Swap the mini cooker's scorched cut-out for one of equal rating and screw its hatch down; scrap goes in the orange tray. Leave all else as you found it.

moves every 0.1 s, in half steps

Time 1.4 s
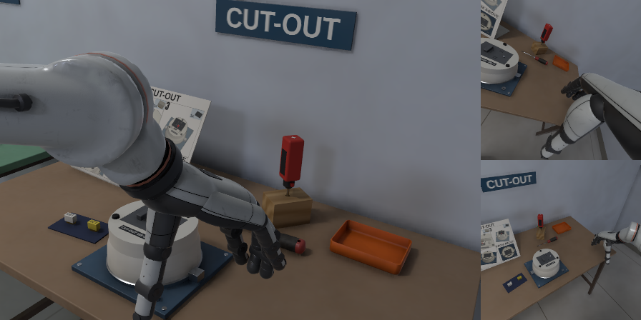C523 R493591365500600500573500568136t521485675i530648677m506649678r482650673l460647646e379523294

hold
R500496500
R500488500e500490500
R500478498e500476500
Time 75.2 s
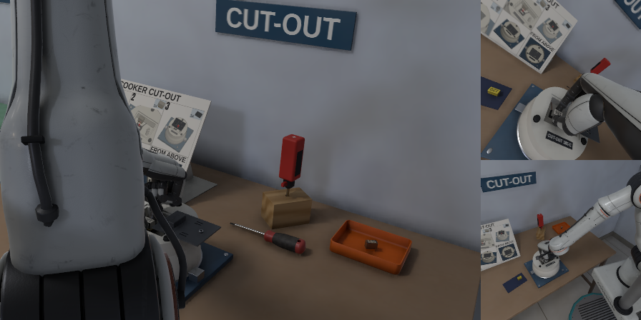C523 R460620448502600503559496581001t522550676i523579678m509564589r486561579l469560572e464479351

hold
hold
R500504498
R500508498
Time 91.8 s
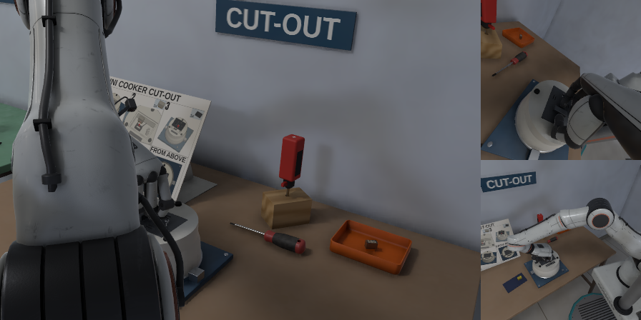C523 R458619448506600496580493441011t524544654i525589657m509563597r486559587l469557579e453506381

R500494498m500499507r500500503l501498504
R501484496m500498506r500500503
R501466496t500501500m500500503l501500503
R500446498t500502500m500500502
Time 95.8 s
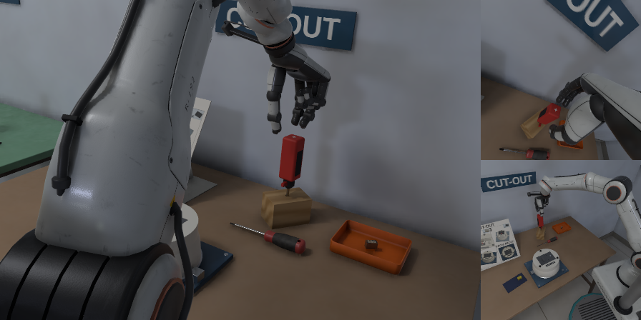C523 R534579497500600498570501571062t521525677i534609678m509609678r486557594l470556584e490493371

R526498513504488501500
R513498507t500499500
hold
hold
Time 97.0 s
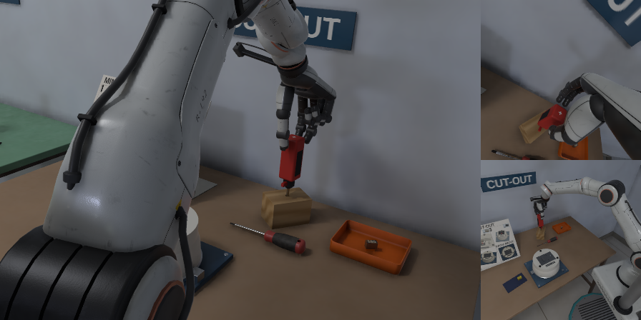C523 R538593500499600496561504579064t521524677i534609678m509609678r486557594l470555584e495499377

R499562494
R499550496
R499530496
R501512496
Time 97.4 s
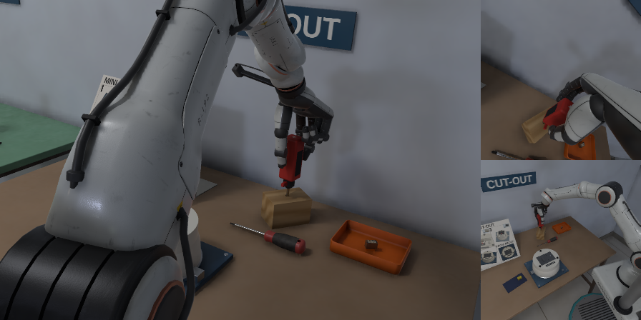C523 R538602500498600497562503579064t521524677i534609678m509609678r486557594l470555584e495501379

R501502496
hold
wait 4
R499496496
hold
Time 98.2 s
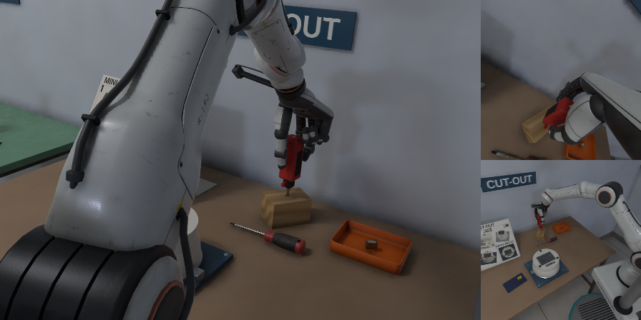C523 R538602500499600497562503579064t521524677i534609678m509609678r486557594l470555584e495501379

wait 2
Rt500506500i500495500m500495500
hold
Ri500495500m500495500
Rt500504500i500495500m500495500
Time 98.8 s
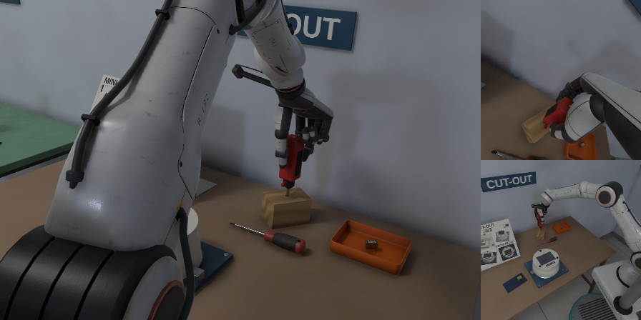C523 R538602500499600497562503579054t521529677i534604678m509604678r486557594l470555584e495501378

Rt500504500i500495500m500495500
Rt500504500i500495500m500495500
Rt500505500i500495500m500495500
Rt500505500i500495500m500495500
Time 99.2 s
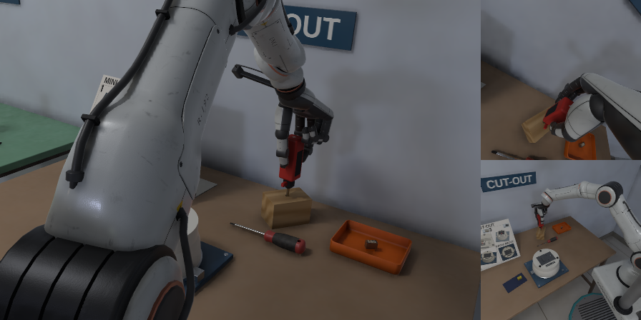C523 R538602500499600497562503579043t522534677i534598678m509598678r486557594l470555584e495501378

Rt500505500i500495500m500495500
Rt500501500i500499500m500499500
Rt501511497i499496499m500496498r500500498l500500498
R500498498t501522494i499491497m500491496r500500496l501500496
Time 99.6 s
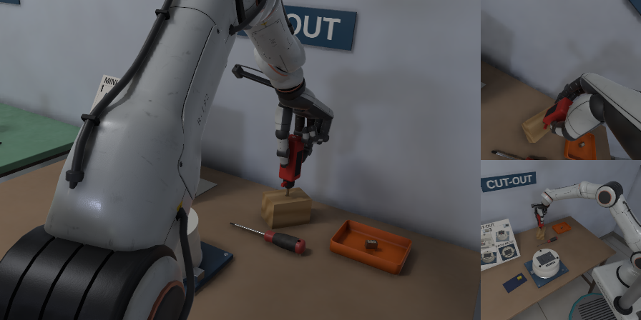C523 R538602500499600497562503579038t522536677i533595678m509595678r486557592l469555583e495501378

Rt502528492i498487496m500487495r500500496l501501496
Rr500500496l501501496
Rt502527492i498486496m499486495r500500496l501501496
Rr500501496
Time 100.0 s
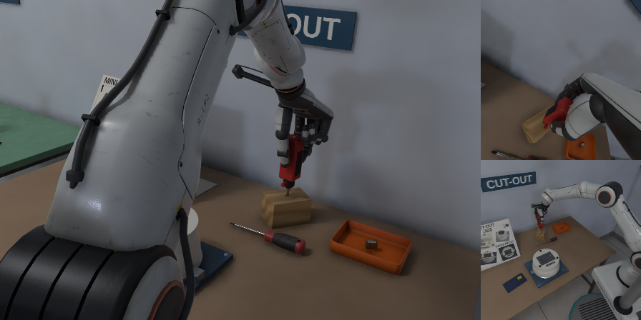C523 R538602500499600497562503579036t521538676i533595678m509595678r486557587l470557578e495501379

Rr500501496l500501497
Rr500501496l500501497
hold
Rr499501497l500501497
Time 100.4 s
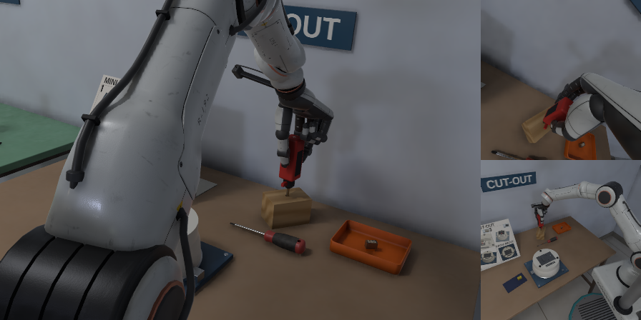C523 R538602500499600497562503579036t521538676i533595678m509595678r486558583l470558575e495501379

R501494496
R501492496r499502498l500501498
hold
R500484498
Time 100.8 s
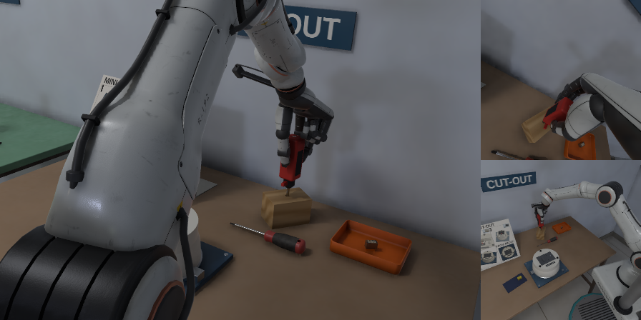C523 R538602499498600497562503579036t521537676i533595678m509595678r486560580l469559572e495501378

R500470498r500502499l500501500
R500448500
R500428500
R500416500
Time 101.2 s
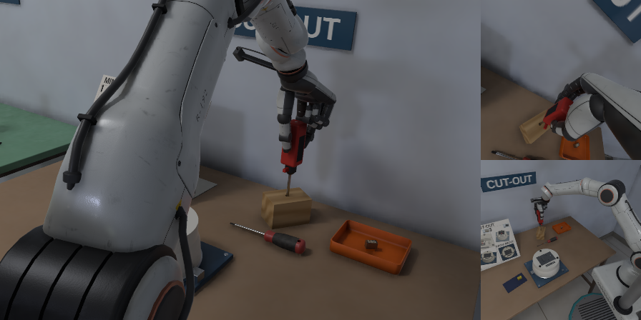C523 R538591500499600497562503579036t521538676i533595678m509595678r486561580l469560572e495499377

R500410498
R483420484
R453444458
R431468437
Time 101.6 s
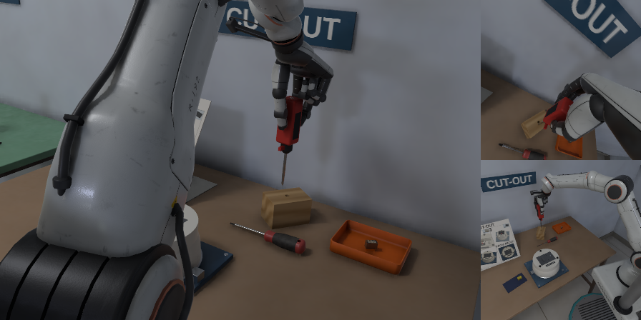C523 R532577495499600498562503579036t521538676i533595678m509595678r486561580l469560572e492492370

R422478430
R420484429500500500500
R420486429
R421484427
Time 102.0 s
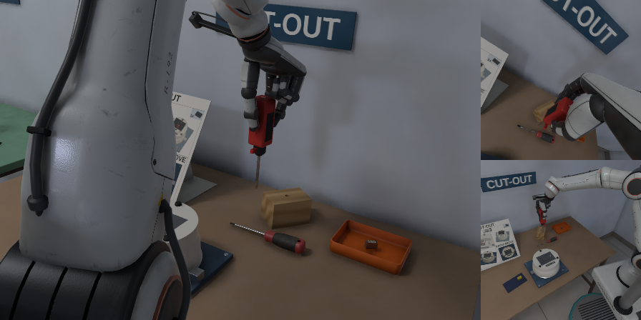C523 R515574480499600499562501579036t521538676i533595678m509595678r486561580l469560572e484480355

R421484427498500500500
R421486427
R420486429
R418484429498500502500
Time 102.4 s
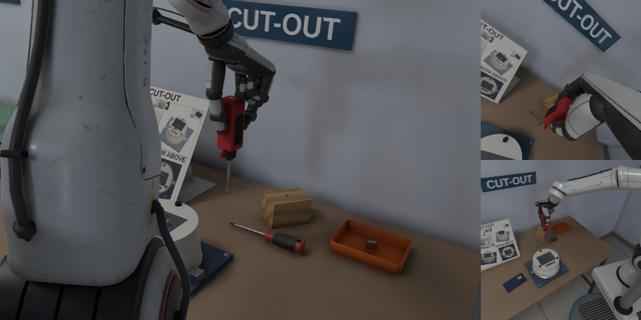C523 R498571465500600500562500578036t521538676i533595678m509595678r486561580l469560572e478474340

R418484429
R421486427500498502500
R421486427
R424486432
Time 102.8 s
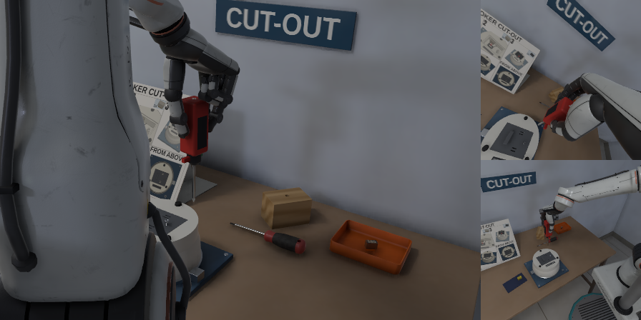C523 R481568450500600501561499579036t521538676i533595678m509595678r486561580l469560572e475470325

R429488437
R445496450498500502500
R467510469
R486516487
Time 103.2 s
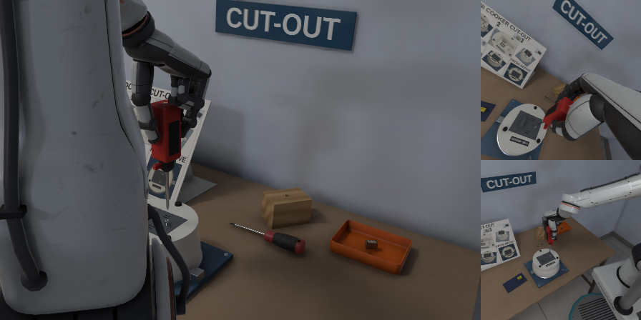C523 R470569442501600501562499579036t521538676i533595678m509595678r486561580l469560572e476470316

R497510495
R500500498
hold
hold
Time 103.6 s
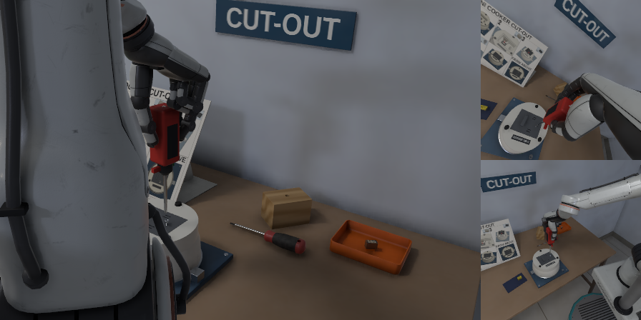C523 R470570441500600500561500579036t521538676i533595678m509595678r486561580l469560572e476470317

R503508496
R505518497
R503518496
R502510498
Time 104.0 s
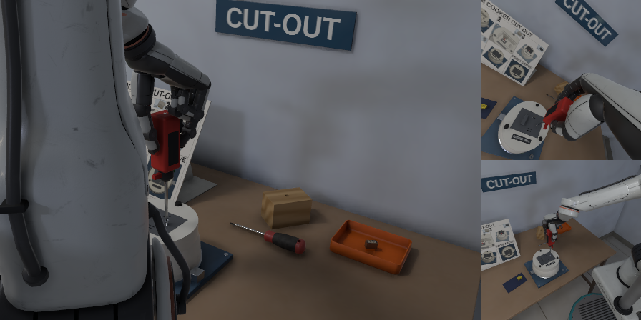C523 R471573441500600500561500579036t521538676i533595678m509595678r486561580l469560572e475470318

R500510498
R500512498
hold
R501508496
